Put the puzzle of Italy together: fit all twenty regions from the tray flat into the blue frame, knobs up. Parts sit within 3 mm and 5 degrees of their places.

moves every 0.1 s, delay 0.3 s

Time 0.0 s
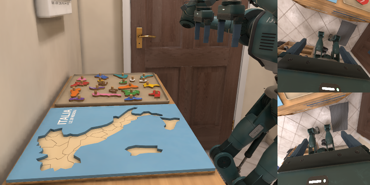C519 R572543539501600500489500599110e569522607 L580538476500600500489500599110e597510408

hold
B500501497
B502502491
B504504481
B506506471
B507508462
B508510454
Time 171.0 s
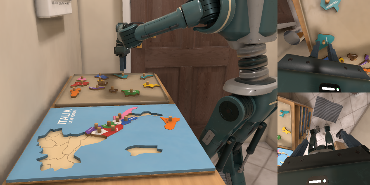C519 R593520606500600500580500559110e650499642 L480589589500600500477500403027e494535515

L501505500
L500506499
L500506499
L500506500
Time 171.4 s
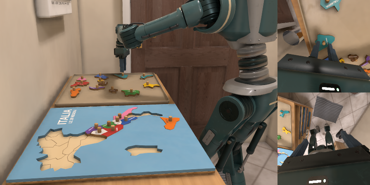C519 R593520606500600500580500559110e650499642 L480591589500600500477499403027e494536515

L500505501
L500505500
L500505500
L500505500
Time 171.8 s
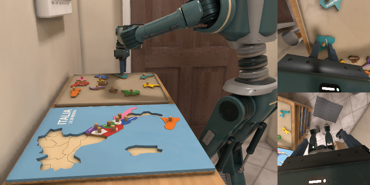C519 R593520606500600500580500559110e650499642 L480593589500600499477499403027e495536515

L500504500
L500504500
L500503500
L500503500
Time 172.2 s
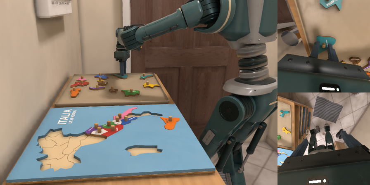C519 R593520606500600500580500559110e650499642 L480595589500600499477499403027e495537515

hold
hold
hold
L500500500500500500473
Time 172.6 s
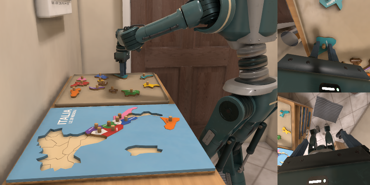C519 R593520606500600500580500559110e650499642 L480596589500600499477499403027e495538515

hold
hold
hold
hold
hold
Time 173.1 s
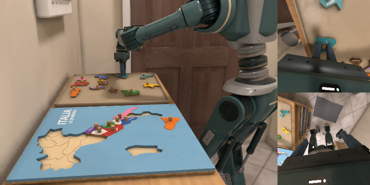C519 R593520606500600500580500559110e650499642 L480596589500600499477499403012e495538515

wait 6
L500492499
L500483497
L499475489
L498473479
L497476467
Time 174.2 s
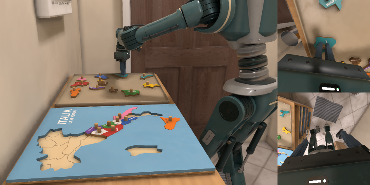C519 R593520606500600500580500559110e650499642 L480593588499600500477499403011e495536515

L498481459500499499500
L498487455500496499500
L498490454500493499500
L498493453499489499500
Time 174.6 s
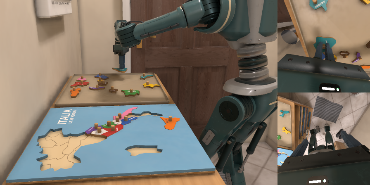C519 R593520606500600499580500559110e650499642 L479583576499600500477500403011e491532501

L497494452499487500500
L496494451499486500500
L496494452500486500500
L496495452500485499500
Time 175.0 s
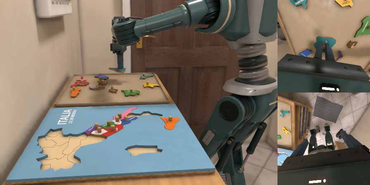C519 R593520606500600499580500559110e650499642 L478579556500600500491500400011e491527482

L497497452500485499500
L497497453500486500500
L497497452499486500500
L496498452499486500500
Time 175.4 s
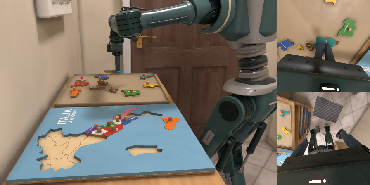C519 R593520606500600499580500559110e650499642 L477577536500600500513500401011e496516463

L496499451500486500500
L497498451500486500500
L496497450500486500500e526469477
L497498450500486500500e527474480
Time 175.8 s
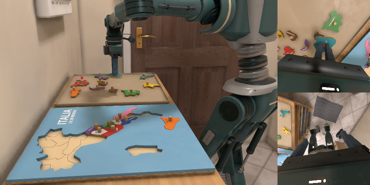C519 R593520606500600499580500559110e650499642 L476577515500600499533499406011e504501449

L497499450500485500500
L498500450499486500500
L498499452499486500500
L497500453499486500500
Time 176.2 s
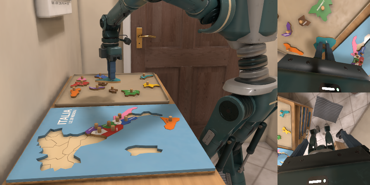C519 R593521606500600500580500559110e650499642 L474576494500600500552500415011e516488440

L496501453500486500500
L497502454500486500500
L497502453500486500500
L497502452499486500500e515498492
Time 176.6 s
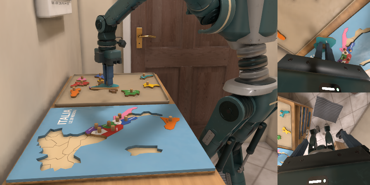C519 R593520606500600500580500559110e650499642 L473576474500600499569499427011e525481437

L497502451499486500500
L497503451500485500500
L496503451500486500500
L497503451500486500500
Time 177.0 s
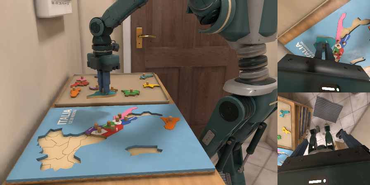C519 R593521606500600500580500559110e650499642 L472577456500600499581499441011e530480434

L498504452499487500500
L497505453499491500500e503512494
L497506454
L497510457
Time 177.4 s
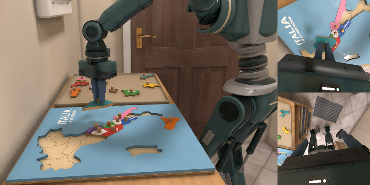C519 R593520606500600500580500559110e650499642 L471578433501600500592499461011e533482432

L497513463
L498516476
L500517487
L500513496
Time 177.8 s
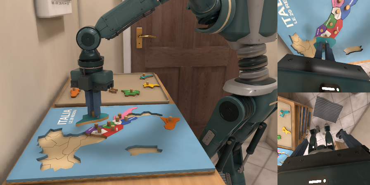C519 R593520606500600500580500559110e650499642 L470583415501600500593499464011e532489430

L500508499
L499506500
L500505500
L500504500
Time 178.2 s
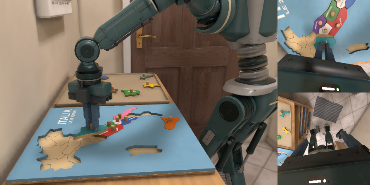C519 R593520606500600500580500559110e650499642 L470588412501600499593499464011e530493430

L500503501
hold
L500501500
hold
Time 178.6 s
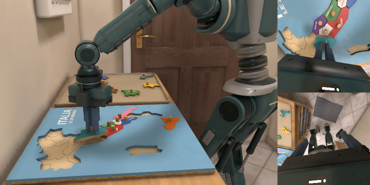C519 R593520606500600500580500559110e650499642 L470590412501600499593499464011e530494430

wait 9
L500501499
L499502499
L499503500
L499503500
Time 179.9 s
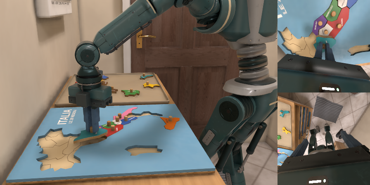C519 R593520606500600500580500559110e650499642 L470590412501600499593499464011e530494430

L499503500
L499503501
hold
L500502500
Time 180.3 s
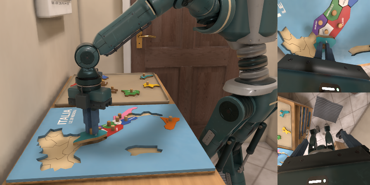C519 R593520606500600500580500559110e650499642 L469592411501600499593499464011e529495430

L500502500
L500502500
hold
hold
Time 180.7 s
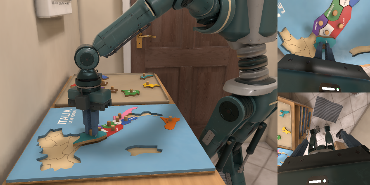C519 R593520606500600500580500559110e650499642 L469593412501600499593499464011e528495430

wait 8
L500501499
hold
hold
L500501501
hold
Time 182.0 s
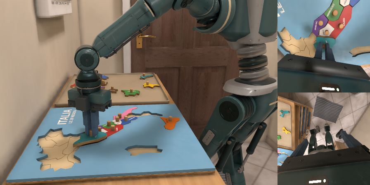C519 R593520606500600500580500559110e650499642 L469593411501600499593499464011e528496430

L500502500
hold
L500501500
L500501500
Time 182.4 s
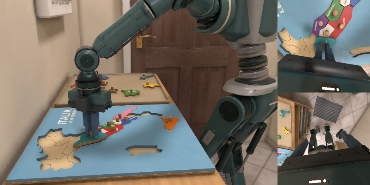C519 R593520606500600500580500559110e650499642 L469594412501600499593499464011e528496430

L500502500
hold
L500502500
L500502500
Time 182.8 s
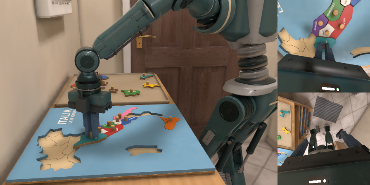C519 R593520606500600500580500559110e650499642 L469594412501600499593499464011e528496430

L500502500
hold
L500501500
L500501500
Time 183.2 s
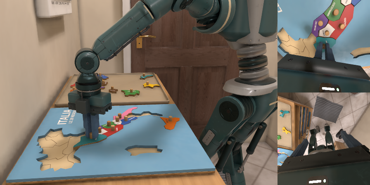C519 R593520606500600500580500559110e650499642 L469595411501600499593499464011e527497430

L500501500
L500501500
L500501500
hold
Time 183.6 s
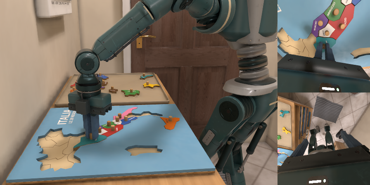C519 R593520606500600500580500559110e650499642 L469595411501600499593499464011e527497430

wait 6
L500501500500500500514
L500501500500500500508
hold
hold
hold
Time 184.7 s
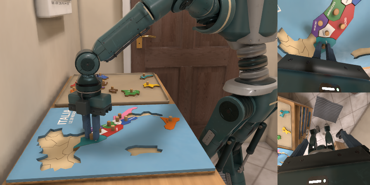C519 R593520606500600500580500559110e650499642 L469596411501600499593499464019e527497430

hold
L500499500
L500497500
L500494500
L500490500e506497497
L500488499500500500504
L500487499
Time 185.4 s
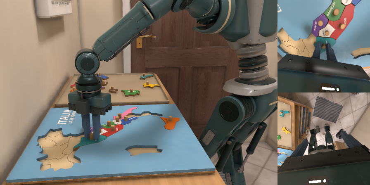C519 R593520606500600500580500559110e650499642 L469595411501600499593499464019e527497430

L500488501500500500508
L500490501
L501494500
hold
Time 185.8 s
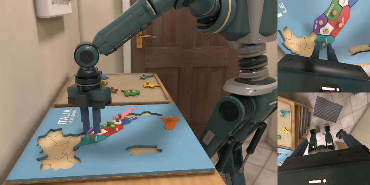C519 R593520606500600500580500559110e650499642 L469589411500600499593499464027e530494429

hold
hold
hold
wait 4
L499492501
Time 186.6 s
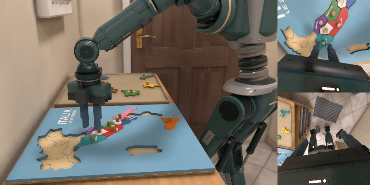C519 R593520606500600500580500559110e650499642 L469588411501600499593499464027e531493429

L499484504
L499480515
L499481527500501500500
L499486535500504500500
L499492537500508500500
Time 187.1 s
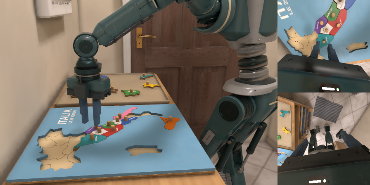C519 R593520605500600500580500559110e650499642 L469582414500600499593499464027e532489430

L498497536501512500500e499496502
L497499534501516500500e498500501
R500500500 L497499532500518500500e496501502
L497500531500518500500
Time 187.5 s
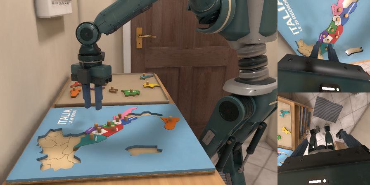C519 R593521606500600500580500559110e650499642 L468578429500600499589499454027e532484431

L496500532500518499500
L496500531500517499500
L497500531500517500500
L498500532501517500500
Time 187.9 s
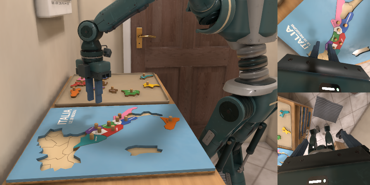C519 R593521606500600500580500559110e650499642 L467578443500600499574499433027e530484432

L499500532501518500500
L499500532500518500500
L499500532500517500500
L499500532500517500500e490508503
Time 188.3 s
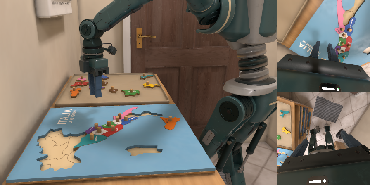C519 R593520606500600500580500559110e650499642 L466578456500600499554499416027e527485434

L498501532501518500500
L497502532501518500500
L497502532500518500500
L497502532500517500500
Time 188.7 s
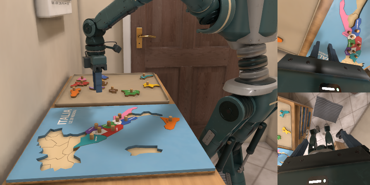C519 R593520606500600500580500559110e650499642 L465578469500600499531499405027e522488436

L497501531500517500500
L497501530500518500500
L497502531500518500500
L497502530500517500500
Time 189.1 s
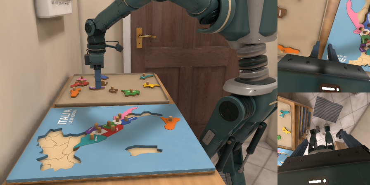C519 R593521606500600500580500559110e650499642 L464579483500600499506499400027e516492439

L497502531500517500500
L497502531501517500500
L497502532501518500500
L497501532500518500500
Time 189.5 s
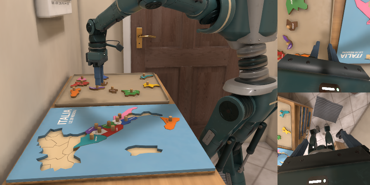C519 R593521606500600500580500559110e650499642 L463580496500600499480499402027e509497444

L498502533500518500500
L498502532500517500500
L498503532500517500500
L497503532500518500500
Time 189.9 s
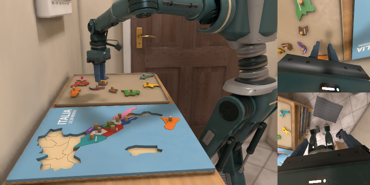C519 R593521606500600500580500559110e650499642 L461580509500600499455499411027e503504450

L497504532500518500500
L497504531500517500500
L498503531500517500500
L498502530500517500500
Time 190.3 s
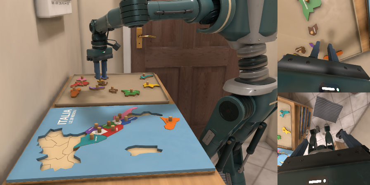C519 R593521606500600500580500559110e650499642 L460582522500600499434499425027e497512459

L498503530500518500500
L498503531501517500500
L498504533501512500500
L498506533500506500500e493510530
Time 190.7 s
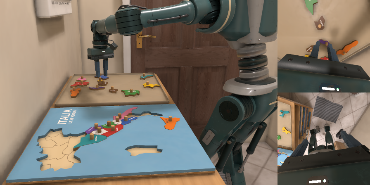C519 R593521606500600500580500559110e650499642 L459583535500600499417500445027e493519470

L498508528
L498508520500501501500
L500507510
L500506503
